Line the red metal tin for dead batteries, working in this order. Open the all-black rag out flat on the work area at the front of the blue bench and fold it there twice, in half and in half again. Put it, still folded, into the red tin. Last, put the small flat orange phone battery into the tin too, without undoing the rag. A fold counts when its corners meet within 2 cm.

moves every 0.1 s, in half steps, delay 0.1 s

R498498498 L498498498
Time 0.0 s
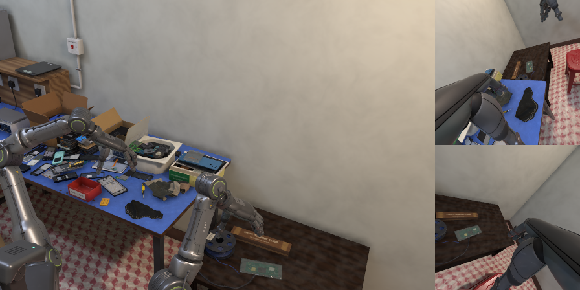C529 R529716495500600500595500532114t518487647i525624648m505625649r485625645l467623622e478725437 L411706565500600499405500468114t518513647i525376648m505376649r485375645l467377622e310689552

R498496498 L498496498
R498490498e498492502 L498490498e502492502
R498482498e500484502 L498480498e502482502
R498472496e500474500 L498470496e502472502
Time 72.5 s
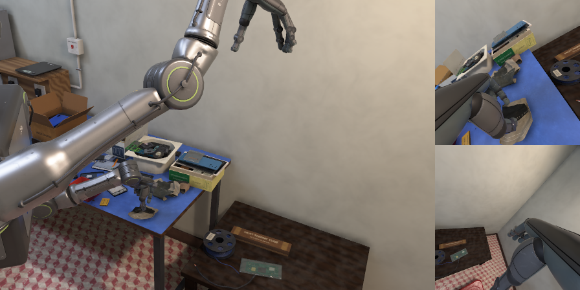C529 R530558495500600500595500532114t518487647i525624648m505625649r485625645l467623622e478567437 L439750568499600498476497403020t518471648i518417650m508448588r488453578l475454571e352716521

L500520498
L500522498
L498520498
L498518498
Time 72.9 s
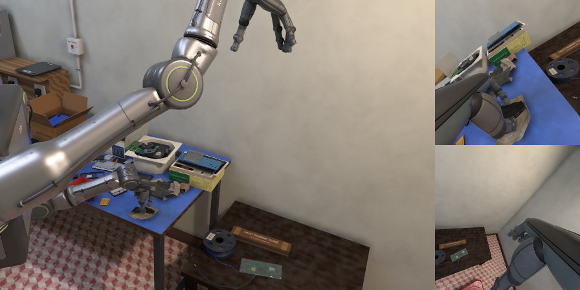C529 R530558495500600500595500532114t518487647i525624648m505625649r485625645l467623622e478567437 L439754568499600498472498404021t518471648i518417650m508448588r488453578l475454571e350716520

L498516498
L498514498
L500508498
hold
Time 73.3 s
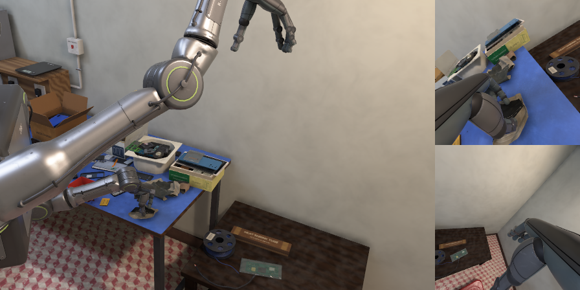C529 R529558495500600500595500532114t518487647i525624648m505625649r485625645l467623622e478567437 L439757568500600498472498404021t518471648i518417650m508448588r488453578l475454571e349716519

hold
L498500498
L498502498
Li500500499
L498504498
Li499500500
Lt500499500i500499500
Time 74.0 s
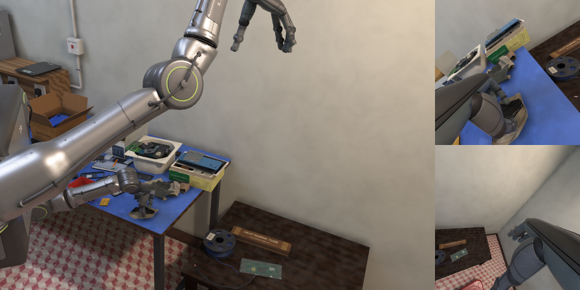C529 R529558495500600500595500532114t518487647i525624648m505625649r485625645l467623622e478567437 L439758568500600498472498404021t518471648i518417649m508448588r488453578l475454571e349717519

Lt500495499i500503500m500500499r500499499l500500499
Lt501491498i501507499m500500496r500500497l500500497
Li501508499r500500496l501500497
Lm500500496l501499497
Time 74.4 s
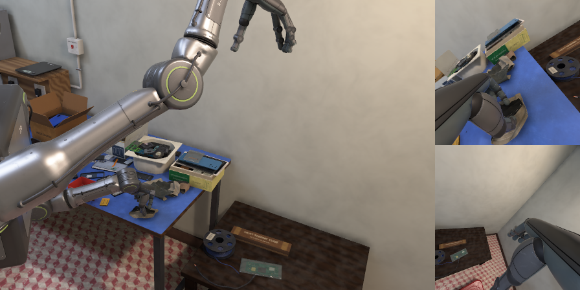C529 R529558495500600500595500532114t518487647i525624648m505625649r485625645l467623622e478567437 L439758568500600498472498404011t519464646i519422648m508448585r489453576l475454568e349717519

Lt500499500i500501500m500500496r500500497l501499497
Lt499502501i499499501m500500496r500500497l500500497
Lt500499500i500501500r500499497l500499498
L498502496t500488497i501511497m500499498
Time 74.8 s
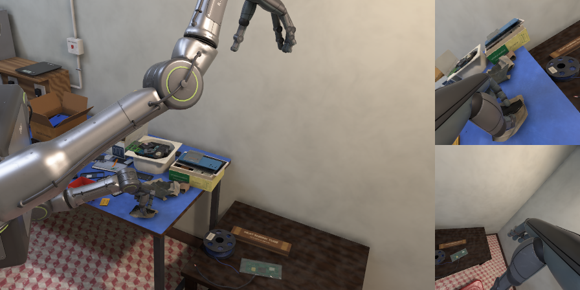C529 R529558495500600500595500532114t518487647i525624648m505625649r485625645l467623622e478567437 L439758568500600498472498404010t519464647i519424648m508448581r489453572l475453565e349717519

L498504496t502477493i503521493m500499498r499499498l500499498
Lt502477492i503522492m500499497r499499498l500499498
L500500498t502484494i503515494m500500497r499499497l500499497
L500502498i503515494m500499497
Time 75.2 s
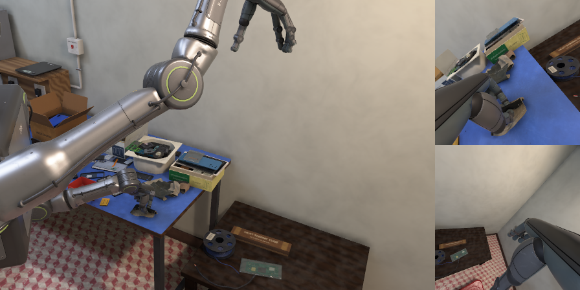C529 R530558495500600500595500532114t518487647i525624648m505625649r485625645l467623622e478567437 L439759567500600498472498404000t519452644i520434645m508447578r488451570l474451563e349717519

Lt502483494i503516494r500499498l500499498
L500504498i502517494m500499498r500498498
Lt501482493i502518493
Lt501481493i503519493
